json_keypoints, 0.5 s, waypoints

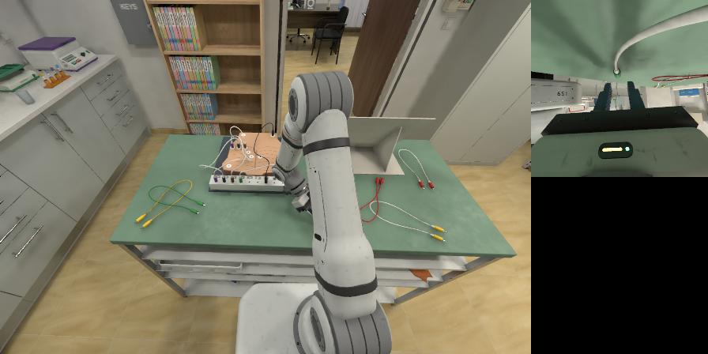R 397 -61 39, -50 -65 -57, 79 -61 0, 28. Base. Head 0 48. Camera 2 150 690, 67 0 -74, 0 -100 0
{"arm": {"points": [457.0, 16.4, 107.3, 377.5, -46.4, 38.5, 415.8, -76.1, 38.6]}, "base": [0.0, 0.0, 0.000], "head": [-0.001, 0.838]}

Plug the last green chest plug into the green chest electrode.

{"arm": {"points": [454.8, 19.1, 82.7, 375.3, -43.7, 13.9, 413.6, -73.4, 13.9]}, "base": [0.2, 0.0, 0.000]}
